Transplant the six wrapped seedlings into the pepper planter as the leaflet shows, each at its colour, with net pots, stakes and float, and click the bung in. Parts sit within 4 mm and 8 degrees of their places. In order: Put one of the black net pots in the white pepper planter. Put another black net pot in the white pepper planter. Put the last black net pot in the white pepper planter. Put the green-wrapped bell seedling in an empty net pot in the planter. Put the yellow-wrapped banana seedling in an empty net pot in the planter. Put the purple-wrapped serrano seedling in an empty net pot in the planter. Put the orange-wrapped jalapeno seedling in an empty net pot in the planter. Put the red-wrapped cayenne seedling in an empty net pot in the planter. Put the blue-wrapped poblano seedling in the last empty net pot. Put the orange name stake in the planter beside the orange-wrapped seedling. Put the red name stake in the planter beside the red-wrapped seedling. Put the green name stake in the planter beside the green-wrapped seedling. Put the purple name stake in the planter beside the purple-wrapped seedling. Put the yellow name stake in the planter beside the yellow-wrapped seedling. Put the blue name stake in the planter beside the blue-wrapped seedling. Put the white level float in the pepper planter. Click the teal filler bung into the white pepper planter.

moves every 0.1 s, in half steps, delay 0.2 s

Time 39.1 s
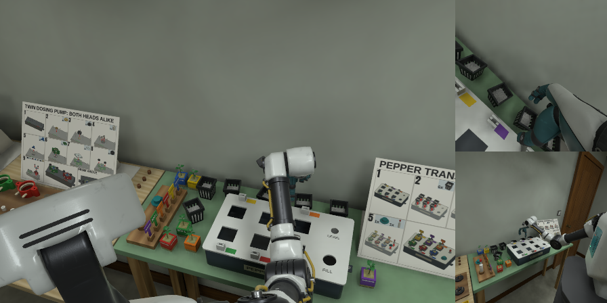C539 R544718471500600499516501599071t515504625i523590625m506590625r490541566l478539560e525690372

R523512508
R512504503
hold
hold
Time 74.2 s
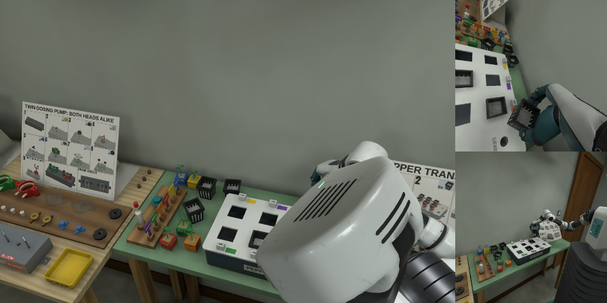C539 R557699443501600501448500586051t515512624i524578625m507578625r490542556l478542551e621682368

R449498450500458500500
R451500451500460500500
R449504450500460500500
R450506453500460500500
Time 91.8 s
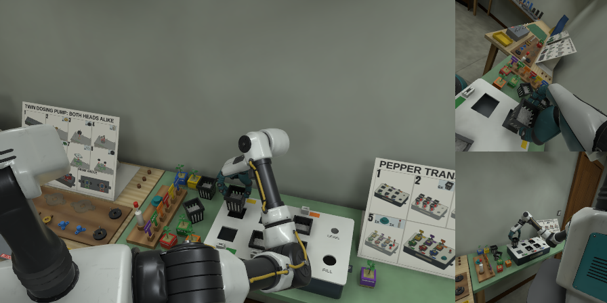C539 R496706458500600500406500535051t515513624i524579625m506579625r490542556l478542551e522691380

R498554499
R497554498
R498546499
R499534497
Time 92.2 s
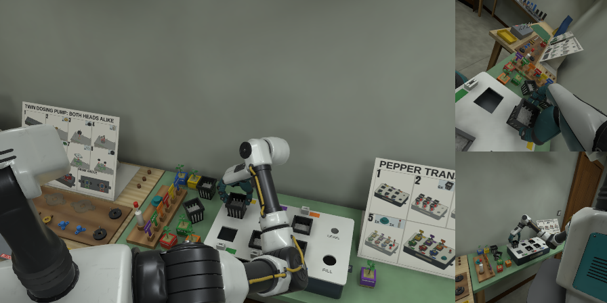C539 R496717458500600500405500531051t515513624i524579625m506579625r490542556l478542551e520694379

R499524497
R498514496
R497510498t500512499i499494500m500494500r500501500
R498504499t500504500i500498500m500498500r500501500
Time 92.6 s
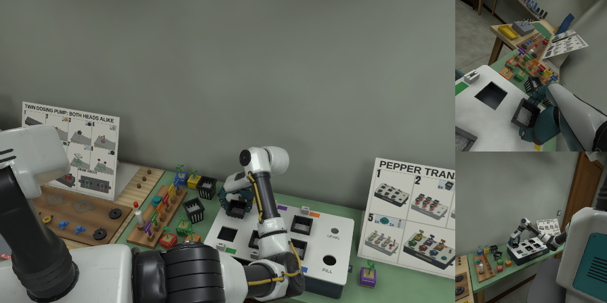C539 R496723458500600500405500531051t515513624i524579625m506579625r490542556l478542551e518695377

Rt500499500i500501500m500501500r500499500
Rt500497500i500503500m500503500r500499500
Rt500495500i500505500m500505500
Rt500491500i500509500m500510500r500499504l500498503
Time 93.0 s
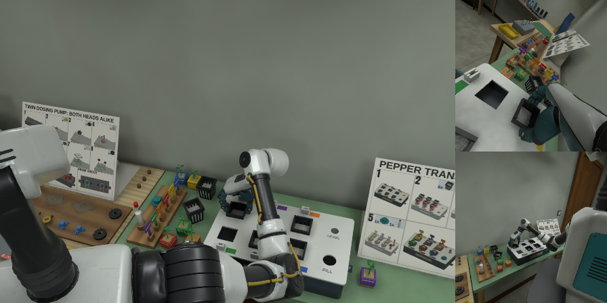C539 R496724458500600500405500531054t515512625i524581626m507581626r490542556l478542551e518696377

Rt500494500i500507500m500508500l501497505
Rr500499507l500499503
Rm500501500l501499505
Rm500499500r500500504
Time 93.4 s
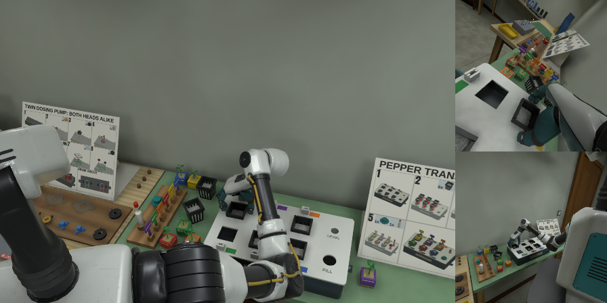C539 R496724458500600500405500531071t515504625i524589626m507590626r490541561l478540555e518696377

Rr500500502l501499504
Rr500500502l500500502
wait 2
R497476498500502500500
R494456498500504500500
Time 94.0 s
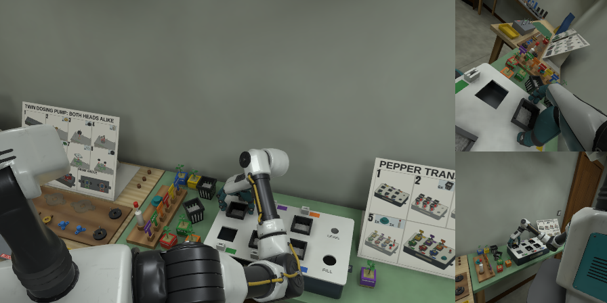C539 R496724458500600500405500531071t515504625i524589626m507589626r490540566l479539559e518696377

R480444506500514500500
R461452512500524500500
R445466519500534500500
R435478522500538500500
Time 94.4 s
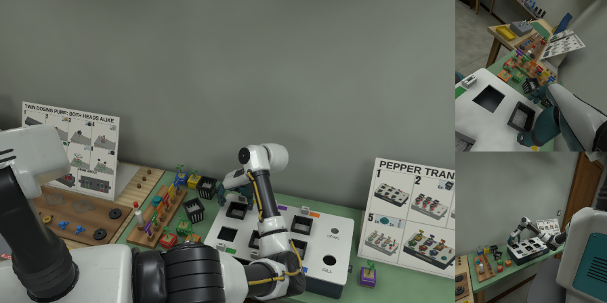C539 R494717459500600500407500537071t515504625i524589626m507589626r490540566l479539560e517695379

R432488523500540500500
R432492523501538498500
R434496524501538498500
R434498524501538498500
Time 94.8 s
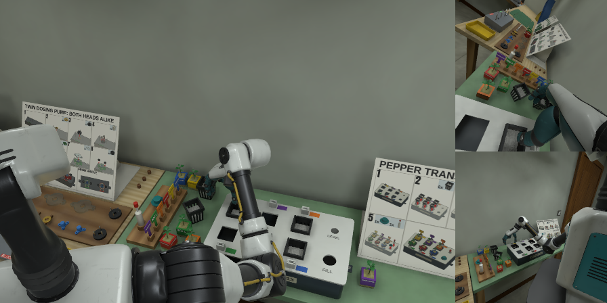C539 R483714463499600500419500559071t515504625i524589626m507589626r490540566l479539560e503701381

R432504523500540500500
R435508522501538498500
R439516520501534498500
R450520518501530498500
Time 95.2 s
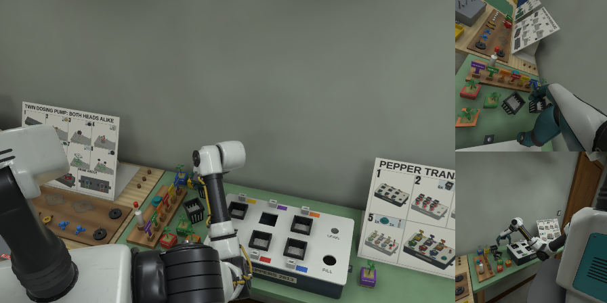C539 R470714468500600500437500578071t515504625i524589626m507589626r490540566l479539560e482704382

R465526510500524500500
R478526505501518498500
R487522501501510498500
R493514500501506498500
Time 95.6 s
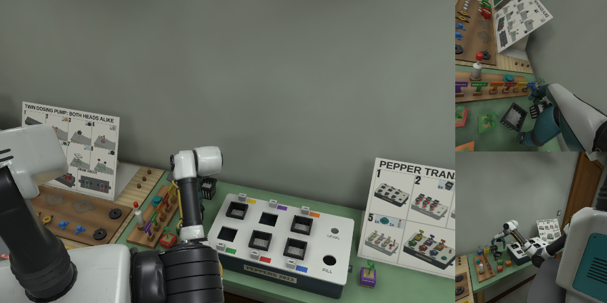C539 R462719472500600500453500588071t515504625i524589626m507589626r490540566l479539560e470705381

hold
R498500499
hold
hold
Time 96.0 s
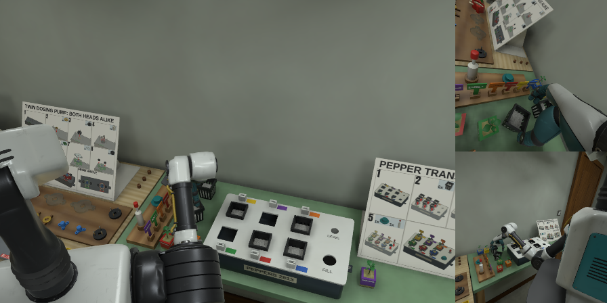C539 R461722472500600500456500590071t515504625i524589626m507589626r490540566l479539560e469706380

hold
R499512497
R499526497
R498540496499500502500
R498540496
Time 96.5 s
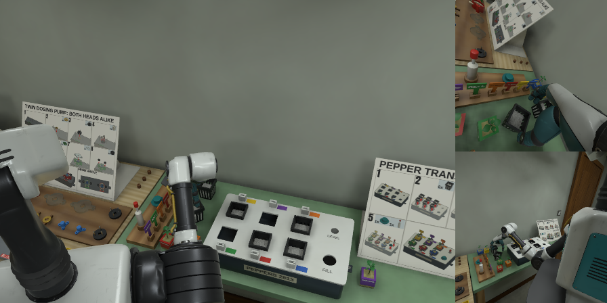C539 R461722472501600500456500590071t515504625i524589626m507589626r490540566l479539560e469706379

R498534496
R499524497
R498514499
R498508499
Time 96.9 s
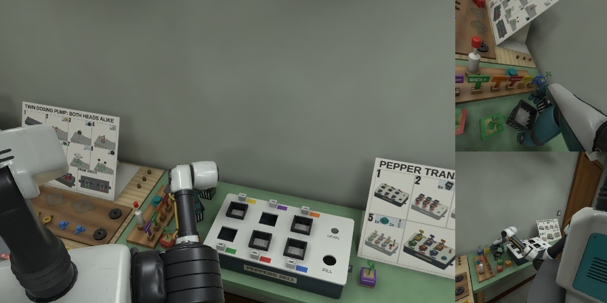C539 R461731472500600500456500590071t515504625i524589626m507589626r490540566l479539560e470708376

hold
R497498498
hold
Rt500511500i500489500m500488500
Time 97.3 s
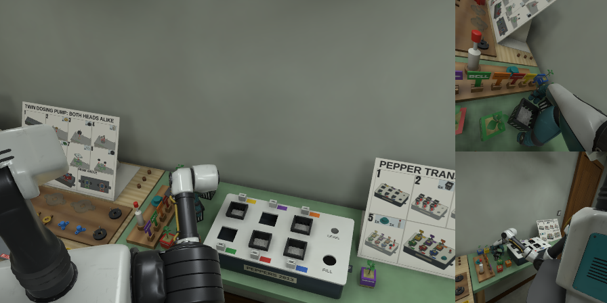C539 R461733472500600500456500590071t515504625i524589626m507589626r490540566l479539560e470708376

hold
Rt500511500i500490500m500488500
Rt500499500i500495500m500499500
Rt500502500i499499500m500498499
Rt500509499i499497499m500496498r500500498l500500498
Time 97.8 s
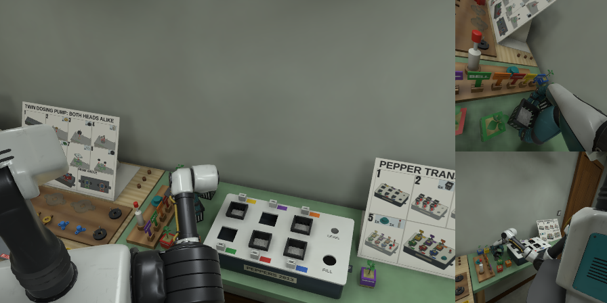C539 R461733472500600500456500590053t515511625i524580626m507579626r490540566l479539560e470708376

Rt501516498i499495499m500493498r500500497l501500497
hold
Rt501515498i500492499m499492498r500500497l501501497
Rr500500497
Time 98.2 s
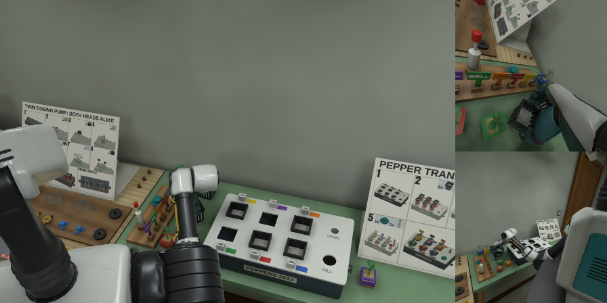C539 R461733472500600500456500590052t515512624i523579625m507579625r490540564l479539557e470708376

Rl500500498
Rt500515498m500492499r500500497l500500498
hold
R499494497r500501497l500501498
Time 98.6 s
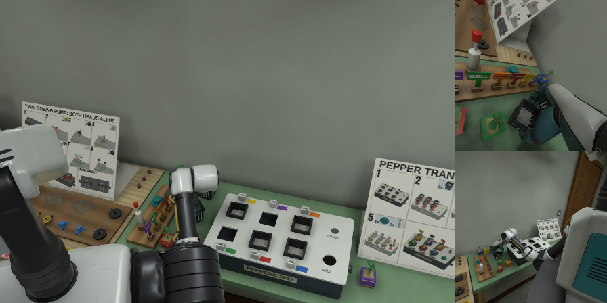C539 R461733472500600500456500590051t515512624i524579625m506578625r490540561l479540555e470708376

R499482497
R499466497501498498500
R503442492503490499500r499501498l500501499
R508424484500482500500
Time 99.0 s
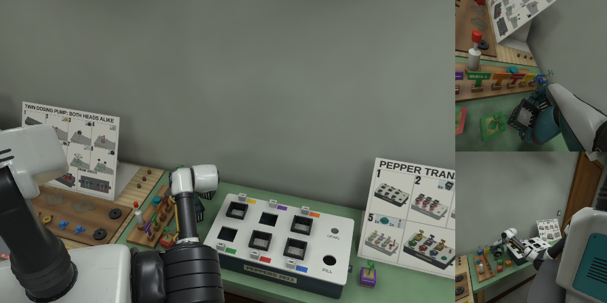C539 R461732472500600500456500590051t515512624i524579625m506579625r490541558l479541552e470707377

R523412469500472500500
R535414454500466500500
R546426437500460500500
R553444430499458502500
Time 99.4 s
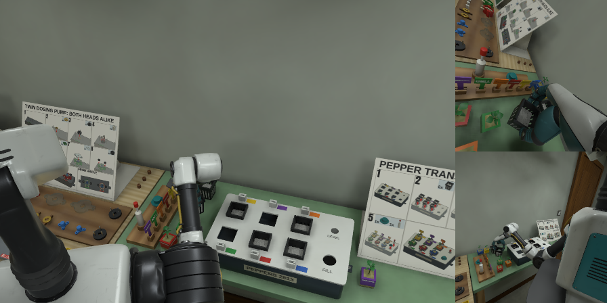C539 R464718468500600501445500583051t515512624i524579625m506579625r490542556l478542551e477706380

R556458426497458501500
R557470425498458499500
R554478425500458500500
R554484425499458502500
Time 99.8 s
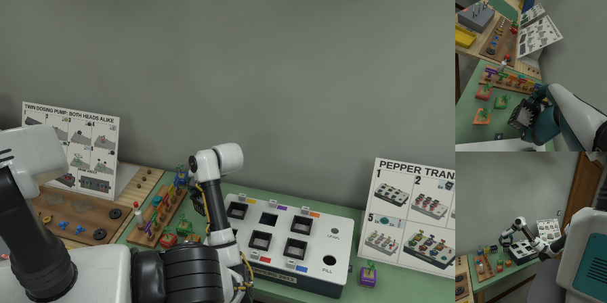C539 R474708456500600501425500566051t515512624i524579625m506579625r490542556l478542551e501705376

R549488429497462501500
R543492438497468501500
R532494452499474502500
R523496465499482502500
